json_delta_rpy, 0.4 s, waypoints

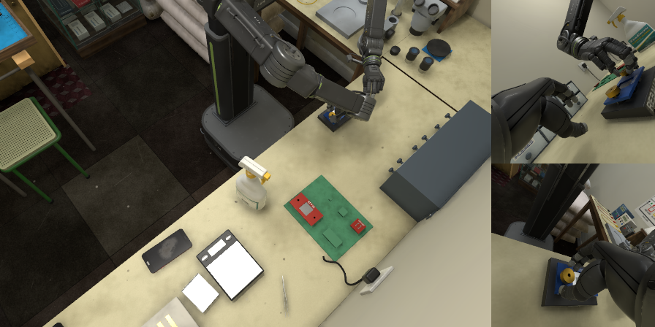R 480 -24 870, -1 0 -100, -88 47 1, 36, tips 13 15 104, 20 63 106, 5 64 105, -8 34 55, -18 32 50. L 516 115 878, 49 -51 -71, -49 51 -71, 38, tips 13 -14 105, 20 -65 105, 5 -64 105, -8 -34 55, -18 -33 50. Base. Camera 783 -713 1903, -32 29 -90, 67 75 0

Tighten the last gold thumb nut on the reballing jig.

{"right": {"position": {"x": 1.7, "y": 1.1, "z": -0.9}, "rotation": {"roll": 0.0, "pitch": 0.0, "yaw": -0.1}, "grip": 0.33, "thumb": {"thumb_x": 0.0, "thumb_y": 4.5, "thumb_z": 0.0}, "index": {"index_x": 0.0, "index_y": -4.5, "index_z": 0.0}, "middle": {"middle_x": 0.0, "middle_y": -3.5, "middle_z": 0.0}, "ring": {"ring_x": 0.0, "ring_y": 0.0, "ring_z": 0.1}, "little": {"little_x": 0.3, "little_y": 0.0, "little_z": -0.9}}, "left": {"position": {"x": 0.2, "y": -0.3, "z": -0.1}, "rotation": {"roll": 0.1, "pitch": 0.0, "yaw": 0.0}, "thumb": {"thumb_x": 0.7, "thumb_y": 0.2, "thumb_z": 0.2}, "index": {"index_x": -0.7, "index_y": 0.5, "index_z": 0.0}, "ring": {"ring_x": 0.0, "ring_y": -0.3, "ring_z": -0.3}, "little": {"little_x": -0.1, "little_y": 0.1, "little_z": -0.6}}, "base": {"forward": 0.0, "left": 0.5, "turn_left": 0.0}}
